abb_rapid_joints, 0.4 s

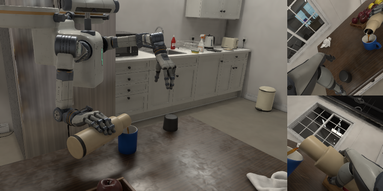R joints -44 115 -48 102 132 91 5, 337 -568 127, 73 -37 -58, 53 -23 82, 55, tips 15 12 124, 22 83 125, 4 81 125, -13 83 121, -28 88 108. L joints 99 -6 -86 62 -95 62 -160, 486 -189 231, 0 0 -100, -62 79 0, 96, tips 15 13 123, 24 -106 124, 7 -107 125, -10 -40 66, -22 -39 60. Torso joints 649. Camera 585 -1290 539, -16 93 -32, 98 18 4
T_ROB_R: MoveAbsJ [-44.2,114.6,-47.6,101.8,132.5,91.3,5.5], vmax, fine, tool0;
T_ROB_R: g_MoveTo 54.6;
T_ROB_R: Set_thumb [14.7,12.2,123.9];
T_ROB_R: Set_index [21.7,82.6,125.2];
T_ROB_R: Set_middle [4.3,81.0,124.9];
T_ROB_R: Set_ring [-12.5,83.2,121.2];
T_ROB_R: Set_little [-27.6,87.5,108.3];
T_ROB_L: MoveAbsJ [99.1,-6.0,-85.9,62.4,-94.9,61.6,-160.4], vmax, fine, tool0;
T_ROB_L: g_MoveTo 96.0;
T_ROB_L: Set_thumb [15.2,12.9,122.8];
T_ROB_L: Set_index [24.2,-106.1,124.2];
T_ROB_L: Set_middle [6.7,-106.6,125.5];
T_ROB_L: Set_ring [-9.8,-40.5,66.3];
T_ROB_L: Set_little [-21.5,-39.2,59.5];
Set_torso [648.8];

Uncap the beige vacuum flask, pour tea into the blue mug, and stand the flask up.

T_ROB_R: MoveAbsJ [-44.0,115.2,-48.2,102.4,132.8,91.6,5.3], vmax, fine, tool0;
T_ROB_R: g_MoveTo 39.3;
T_ROB_R: Set_thumb [15.6,58.4,110.8];
T_ROB_R: Set_index [21.2,61.4,123.2];
T_ROB_R: Set_middle [4.0,70.1,122.9];
T_ROB_R: Set_ring [-12.1,75.6,120.0];
T_ROB_R: Set_little [-28.2,83.7,109.2];
T_ROB_L: MoveAbsJ [99.1,-5.8,-86.0,62.6,-94.9,61.6,-160.3], vmax, fine, tool0;
T_ROB_L: Set_thumb [15.1,13.1,122.9];
T_ROB_L: Set_index [24.1,-106.1,124.3];
T_ROB_L: Set_middle [6.6,-107.2,125.3];
T_ROB_L: Set_little [-21.3,-38.9,59.3];
